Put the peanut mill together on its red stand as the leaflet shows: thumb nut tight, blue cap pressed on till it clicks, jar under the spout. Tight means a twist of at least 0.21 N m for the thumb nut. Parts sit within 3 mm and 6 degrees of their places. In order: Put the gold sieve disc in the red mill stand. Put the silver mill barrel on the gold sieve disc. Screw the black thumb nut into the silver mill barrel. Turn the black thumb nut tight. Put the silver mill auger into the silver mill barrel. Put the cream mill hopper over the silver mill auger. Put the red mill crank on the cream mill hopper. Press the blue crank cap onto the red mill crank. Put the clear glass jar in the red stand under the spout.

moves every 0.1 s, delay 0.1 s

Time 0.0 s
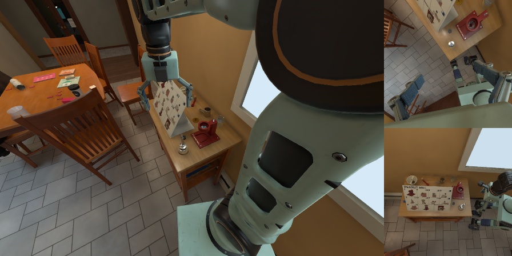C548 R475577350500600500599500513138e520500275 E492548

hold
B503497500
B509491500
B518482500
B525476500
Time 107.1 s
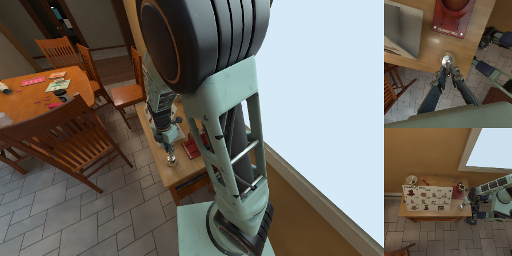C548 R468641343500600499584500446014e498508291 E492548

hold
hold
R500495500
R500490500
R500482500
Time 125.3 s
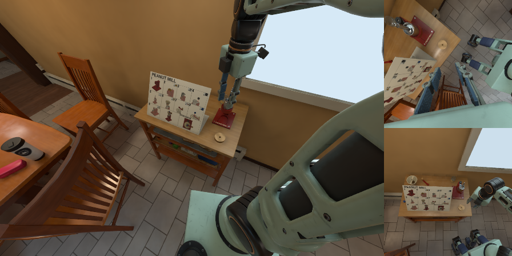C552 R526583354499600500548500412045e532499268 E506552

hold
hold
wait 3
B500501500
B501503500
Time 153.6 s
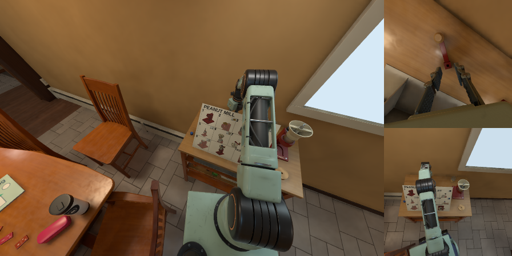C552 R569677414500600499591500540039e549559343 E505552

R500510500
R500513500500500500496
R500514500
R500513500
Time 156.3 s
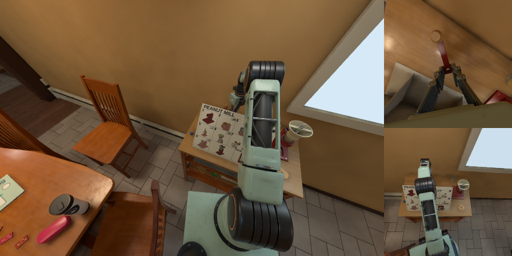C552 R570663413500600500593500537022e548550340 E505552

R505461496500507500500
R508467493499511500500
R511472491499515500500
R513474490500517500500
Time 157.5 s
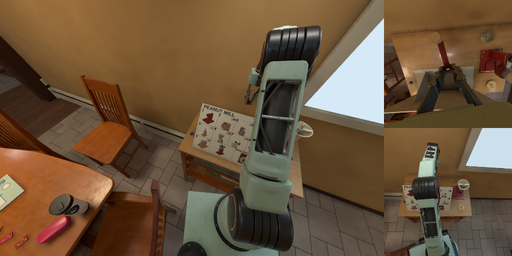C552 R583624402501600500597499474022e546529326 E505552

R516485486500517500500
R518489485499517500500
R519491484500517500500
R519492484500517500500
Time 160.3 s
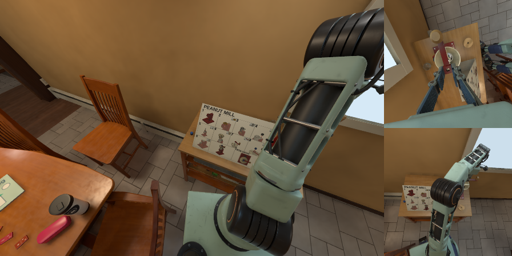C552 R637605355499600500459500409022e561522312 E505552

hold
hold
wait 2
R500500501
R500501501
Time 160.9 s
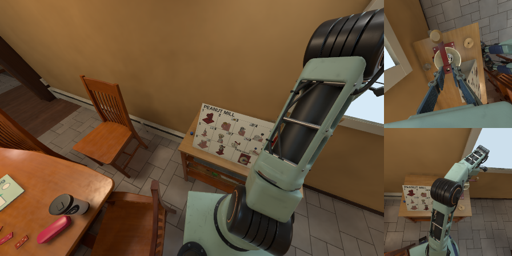C552 R637606355500600500460500409022e561522313 E505552

R500503500
R501505500
R501505500500501500500
R500505500
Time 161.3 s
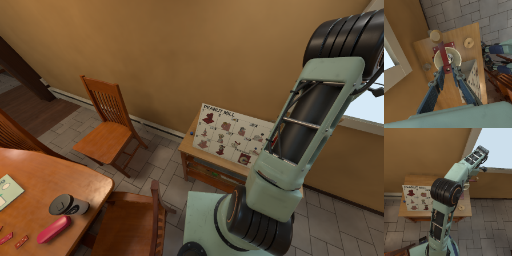C552 R637608355500600500460500409022e561522313 E505552

R500506500
R500506501
R500506501
R500505500
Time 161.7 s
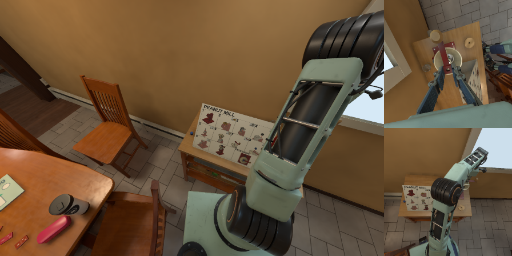C552 R637610355500600500459500409022e562523314 E505552

R500505500
R500505500
R500505500
R499505500
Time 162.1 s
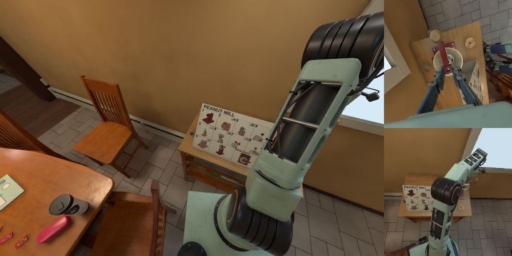C552 R637613355500600500459500409022e562523314 E505552

R499506500
R500506501
R501505501
R501505500
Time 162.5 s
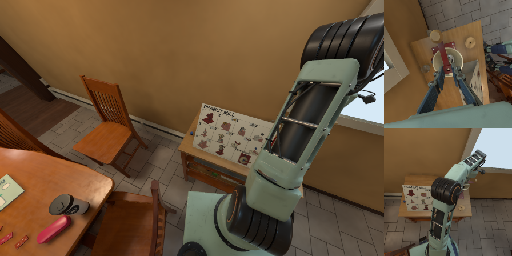C552 R637615355500600500459500409022e562524315 E505552

R500505499e498502504
R499505500
R499506500
R500506500
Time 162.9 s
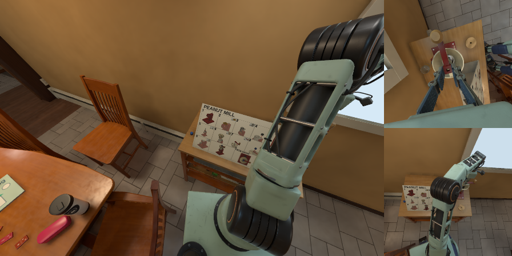C552 R637618355500600500459500409022e562525316 E505552

R501505500
R501505500
R500505499
R500506499
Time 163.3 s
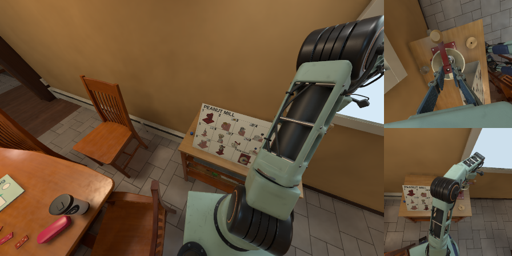C552 R637620355500600500459500409022e562526317 E505552

R500505500
R500505500
R500505500
R500505500
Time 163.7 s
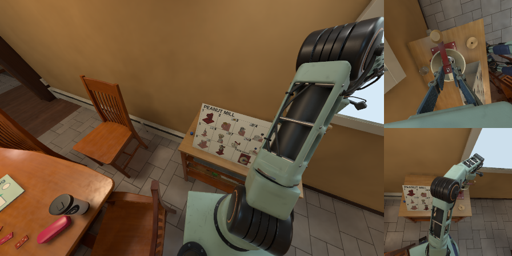C552 R637623355500600500459500409022e563526317 E505552

R500506500
R500500500
hold
hold
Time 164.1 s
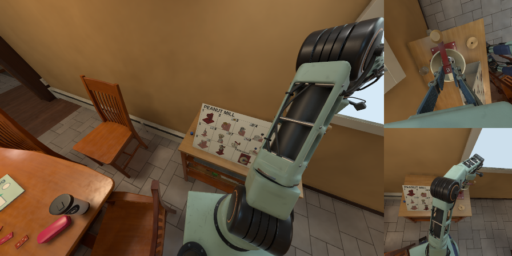C552 R637623355500600500459500409022e562526317 E505552

hold
hold
hold
R500500501500500500515
R500500501500500500514
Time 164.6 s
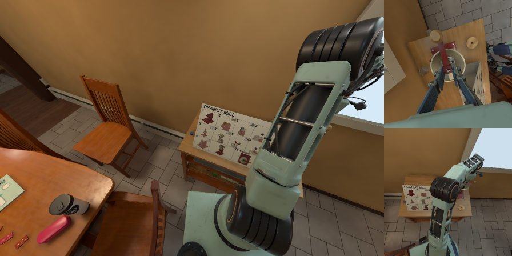C552 R637623355500600500459500409023e563526317 E505552

hold
hold
hold
hold
R500497500
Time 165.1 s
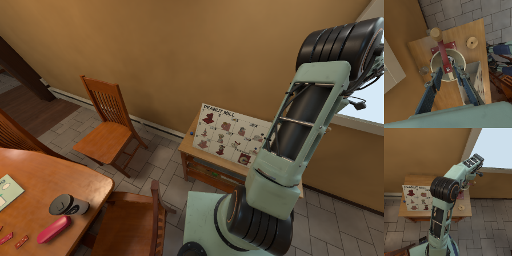C552 R637623355500600500459500409036e563526317 E505552

R500492500
R500486500500499500500
R500482500
R500480500
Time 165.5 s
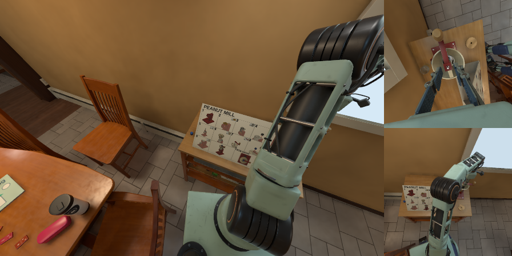C552 R637618355500600500460500409036e562525316 E505552

R500481500499499500500
R500486499
R500492500
R501496500
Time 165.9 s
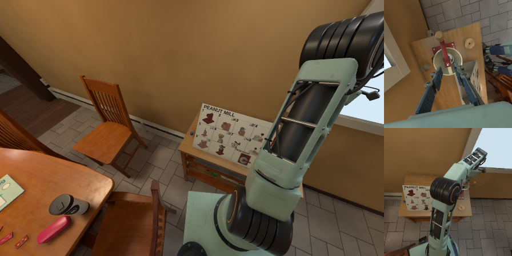C552 R637611355500600499460499408036e561524315 E505552

hold
R500500500
hold
R499500500
R495497500500498500500
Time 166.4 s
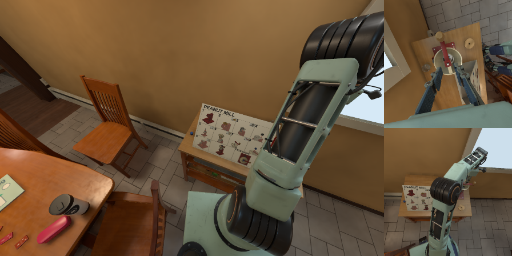C552 R637611355500600499460499408036e562524314 E505552

R490493499500496500500
R482488497501493500500
R475485496500490500503
R466483498500487500500
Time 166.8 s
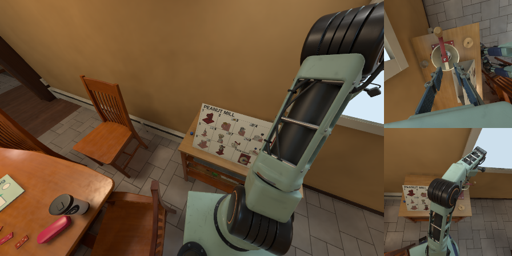C552 R631607354500600500468500405036e558520312 E505552

R460485500500485501500
R457490504500485501500
R456495507499486500500
R454498510499486500500
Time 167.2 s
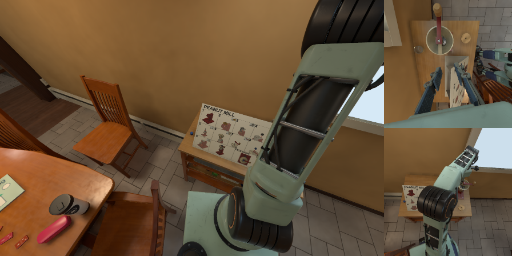C552 R614602355500600501489501401039e548512303 E505552

R453500510500486501500
R454501510500487501500
R454502511500487501500
R454502511499486501500
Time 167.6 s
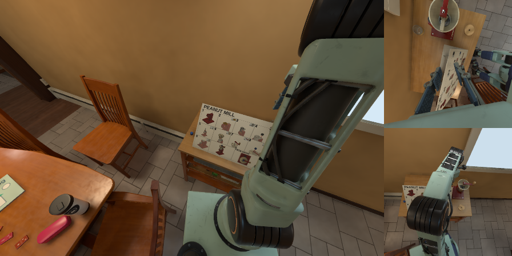C552 R591602360500600500512500401039e538506295 E505552

R454502511500486500503
R453502511500487500500
R452502510500487501500
R453501511500486501500
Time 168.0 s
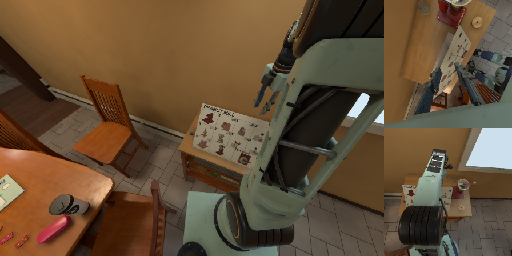C552 R573603364500600500530500405042e534505292 E505552

R455501511500486500500
R455502511500486500500
R453502510500486501500
R454502510500486501500
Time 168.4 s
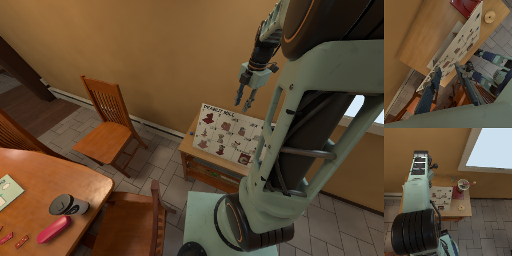C552 R553603369500600500550500413042e530504290 E505552

R454502510500486501503
R453502511500487500500
R453502511500487500500
R454501511500486501500
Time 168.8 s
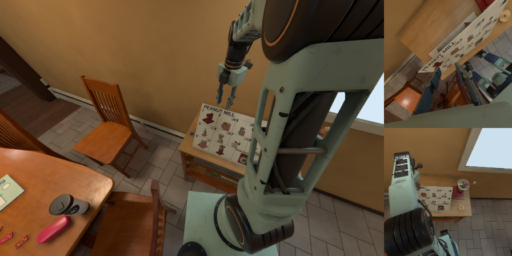C552 R533604374500600500567500425045e526505291 E505552

R454501511500486501500e485505509
R453502511500486501500
R454503510500486500500
R456505510500487500500
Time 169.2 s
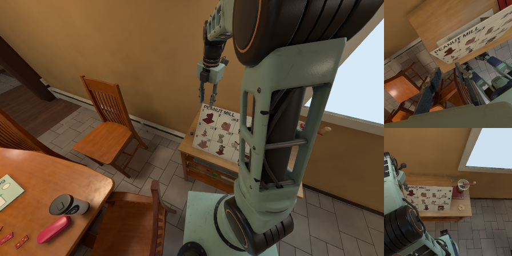C552 R513605379500600499581500441045e520507295 E505552

R459508510500488501503
R467517511501491501500
R474527512501493501500
R482537512500495500500
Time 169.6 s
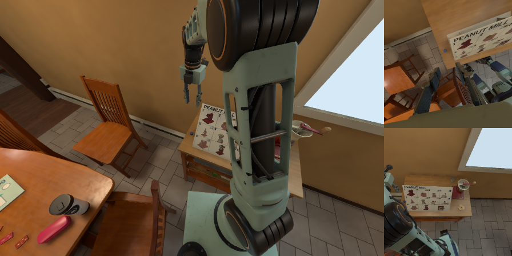C552 R497610383500600499589500455048e514511302 E505552

R487543513500497500500
R490545512501498501500
R491545511501498501500
R494544508
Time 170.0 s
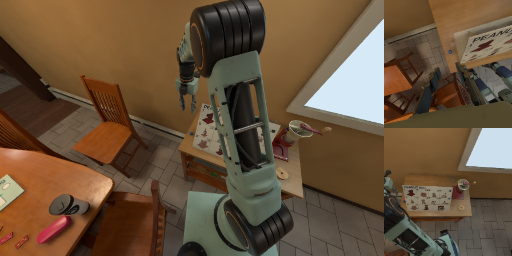C552 R491629389500600499591500460048e509519311 E505552

R497546506501499500503
R500546503501500500503
R501547501
R501547501
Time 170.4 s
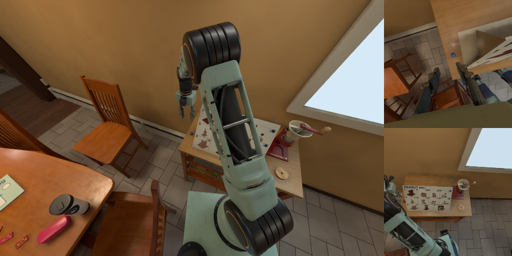C552 R490649391500600499592499460051e505528320 E505552

R501546500
R502541500
R502532500
R501521501
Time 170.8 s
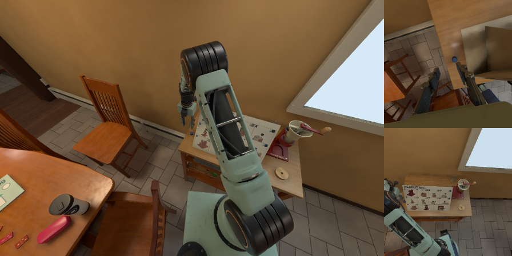C552 R490668391500600499592499460051e503538328 E505552

R500513500
R500506500
hold
R500500500
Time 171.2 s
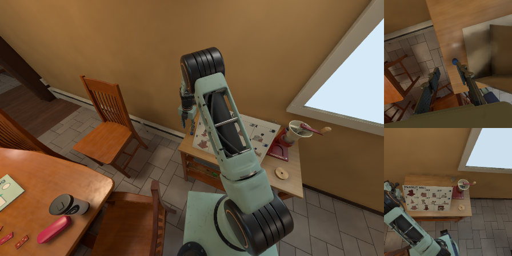C552 R490673391500600500592500460051e503541330 E505552

hold
R500500500500500500503
R501502500
R502504499
R503506499
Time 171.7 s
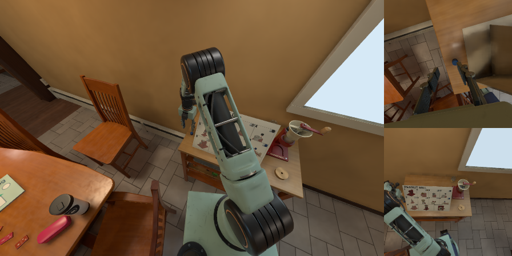C552 R491674391500600500592500460054e503541330 E505552

R503508499
R505511498500499500500
R506514498500499501503
R504515498
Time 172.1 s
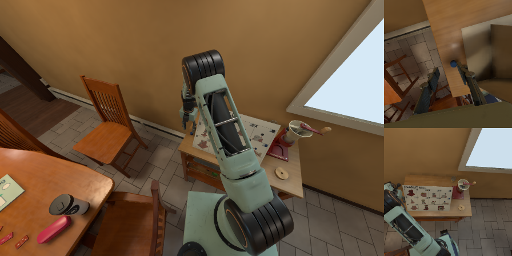C552 R492678390500600500592500461054e503543332 E505552

R502514499
R500512500
R500510501
R501508500
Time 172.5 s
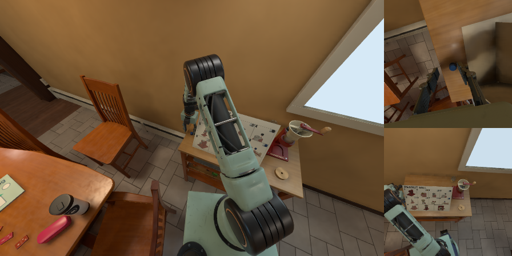C552 R493683390499600500592500461057e504547334 E505552

R500505500
R500502500
hold
hold
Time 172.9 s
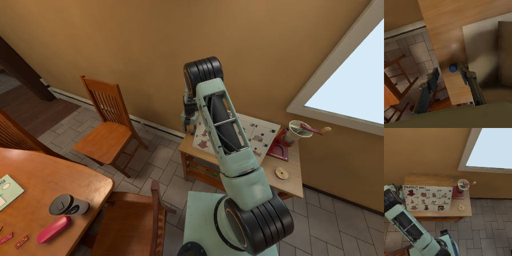C552 R493686390499600500592501461057e504548335 E505552

hold
R500499500500500500492
hold
R500500500
hold
R500500500500500500493
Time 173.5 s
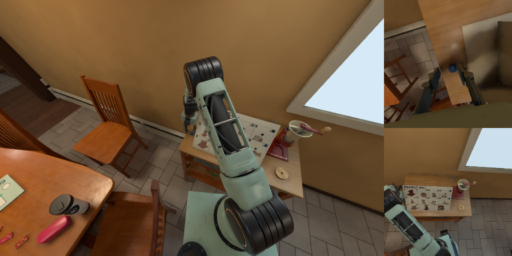C552 R493685390499600500592501461049e504548335 E505552

hold
hold
hold
R500500500500500500493
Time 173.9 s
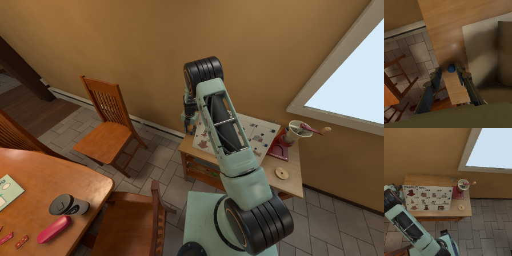C552 R493685390499600500592501461042e504548335 E505552

hold
hold
hold
R500500500500500500494
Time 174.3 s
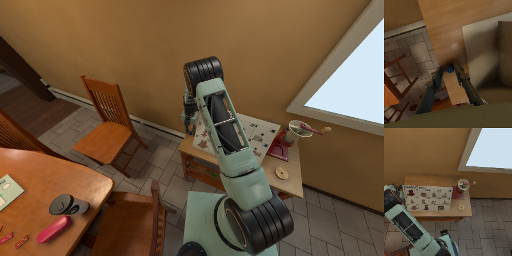C552 R493685390499600500592501461035e504548335 E505552

hold
hold
hold
R500500500500500500496
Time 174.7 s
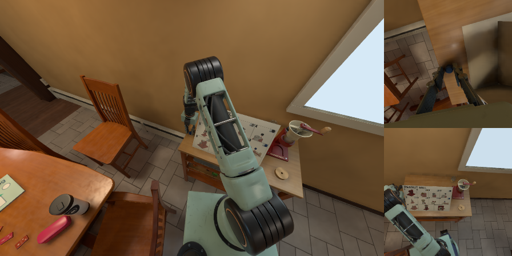C552 R493685390499600500592501461029e504548335 E505552

hold
hold
hold
R500500500500500500487
hold
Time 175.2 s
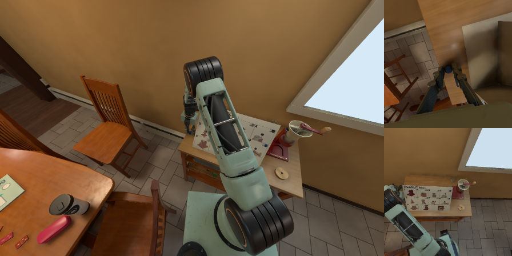C552 R493685390499600500592501461025e504548335 E505552

hold
hold
hold
hold
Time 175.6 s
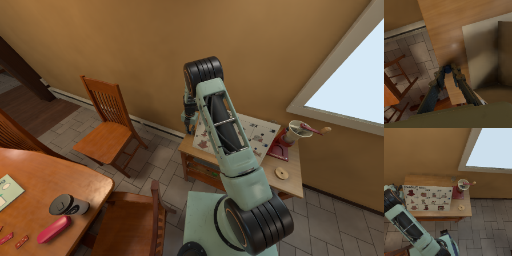C552 R493685390499600500592501461021e504548335 E505552

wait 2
R498495501
R497488501500500499500
R495479502
R494471502
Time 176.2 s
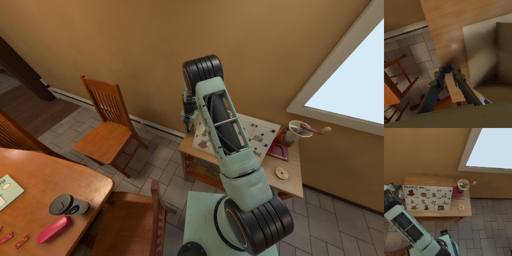C552 R492682390500600500592500461021e503547334 E505552

R496463502
R496457500
R497454500
R498455500
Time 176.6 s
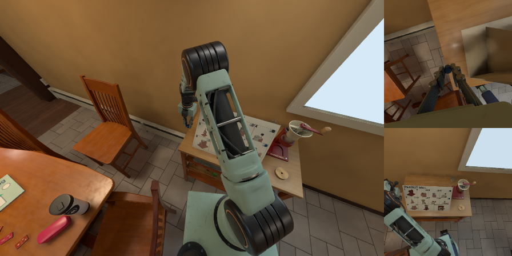C552 R490662391500600500592500461021e504535326 E505552

R498454500
R498453500
R499454499
R500455497
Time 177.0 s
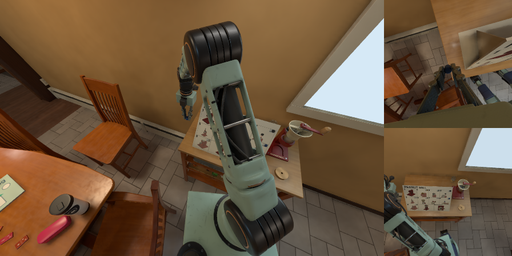C552 R490642391500600500592500461021e506526318 E505552

R504454494e504482480
R507455491
R509457490
R511458490
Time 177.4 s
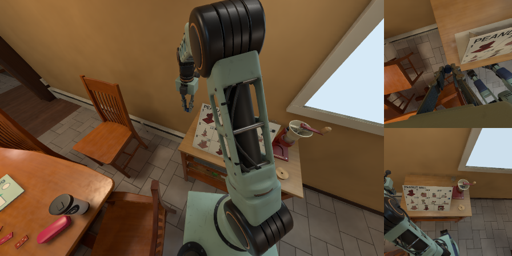C552 R492624388500600500592500461021e508519311 E505552

R512459490
R514461489
R522471489
R532483490
